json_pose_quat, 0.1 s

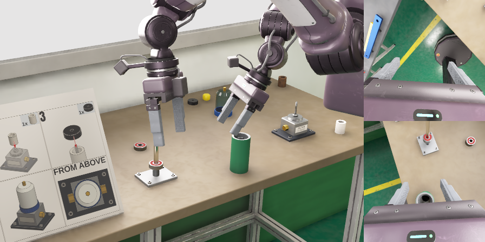R 383 60 138, 33 42 -85, 80 -60 0, 71. L 348 389 245, -23 10 -97, 21 -97 -15, 110. Camera -268 1327 762, 49 -78 -40, -84 -54 2
{"right": {"position": [0.383, 0.060, 0.138], "rotation": [0.122, -0.860, -0.428, -0.250], "gripper": 0.071}, "left": {"position": [0.348, 0.389, 0.245], "rotation": [0.066, -0.986, -0.112, 0.109], "gripper": 0.110}}

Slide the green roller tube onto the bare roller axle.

{"right": {"position": [0.360, 0.038, 0.136], "rotation": [0.122, -0.861, -0.428, -0.248]}, "left": {"position": [0.348, 0.389, 0.246]}}
